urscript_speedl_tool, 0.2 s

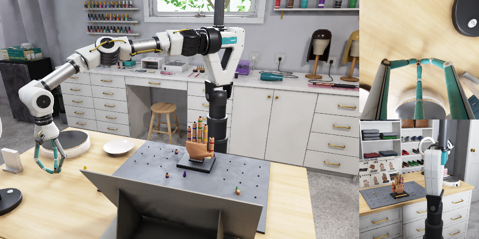R -490 582 856, 0 100 0, -94 0 33, 11, tips 0 -14 198, 9 5 199, -10 6 199. Base. Camera 611, 0 40 92, 100 1 0

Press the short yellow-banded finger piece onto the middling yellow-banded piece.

speedl(in_tool([-0.003, 0.001, -0.077, 0.00, 0.00, 0.00]), a=5)
rq_move(255)
set_thumb([0.000, 0.000, 0.000])
set_index([0.000, 0.000, 0.000])
set_middle([0.000, 0.000, 0.000])
set_base([0.000, 0.000, 0.00])
